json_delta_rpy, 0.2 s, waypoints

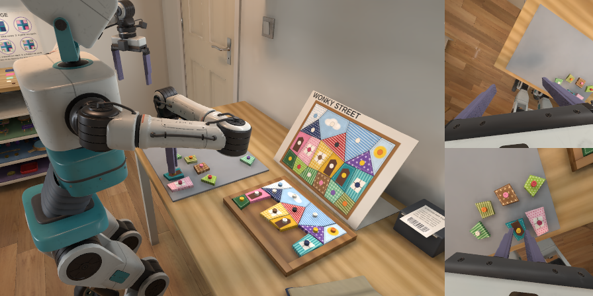R 294 -79 831, -1 0 -100, -63 -78 1, 30. L 332 280 1045, 0 0 -100, 50 -87 0, 128. Base. Camera -94 -908 1451, 50 69 -52, 81 -59 0

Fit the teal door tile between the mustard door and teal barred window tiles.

{"right": {"position": {"x": -0.2, "y": 1.0, "z": -12.2}, "rotation": {"roll": 0.1, "pitch": 0.0, "yaw": 0.1}}, "left": {"position": {"x": 0.0, "y": 0.1, "z": -0.2}}}
